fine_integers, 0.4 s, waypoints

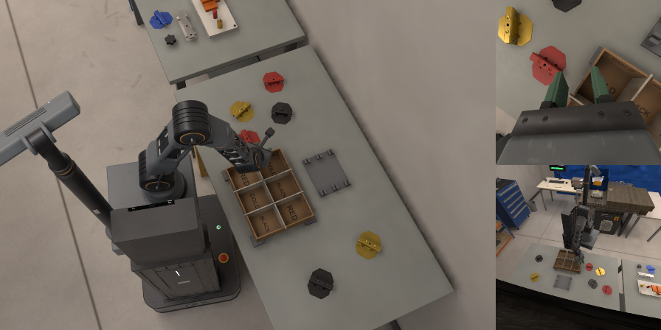R 142 -364 87, 52 -38 -76, -59 -81 1, 40. Base. Camera -542 -162 1613, 38 -8 -92, -18 -98 2
14209,-36369,8720,26252,-8447,9661,3997,0,0,0

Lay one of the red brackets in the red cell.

21349,-33620,8003,29974,-242,9315,3984,-7,0,0
